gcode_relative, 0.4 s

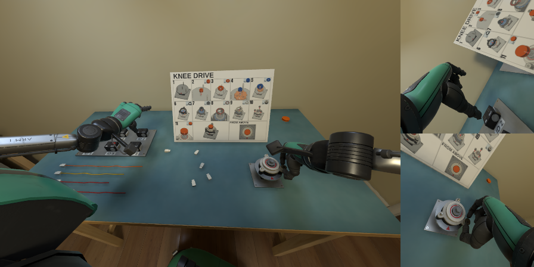R 446 -108 66, -2 -1 -100, 99 11 -2, 9, tips 17 29 107, 18 62 108, 7 45 63, -10 43 56, -22 42 51. L 458 435 131, 63 32 -70, -77 24 -59, 69, tips 15 12 123, 15 -101 125, 7 -43 75, -10 -40 66, -21 -39 60. Base. Head 22 36. Camera 136 33 449, 67 30 -68, 37 -93 -5

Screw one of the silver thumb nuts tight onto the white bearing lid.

T1 G91 G1 X1.5 Y-0.2 Z-0.4 A0.1 B-0.2 C24.9 S1.2
T1 M100 (thumb) 1.2 7.7 -2.7
T1 M100 (index) 1.0 -8.1 -4.0
T1 M100 (middle) 0.0 -1.7 10.1
T1 M100 (ring) 0.1 -2.5 8.2
T1 M100 (little) 0.4 -2.2 6.5
T2 G91 G1 X0.0 Y0.0 Z0.0 A0.0 B0.0 C0.0 S69.6
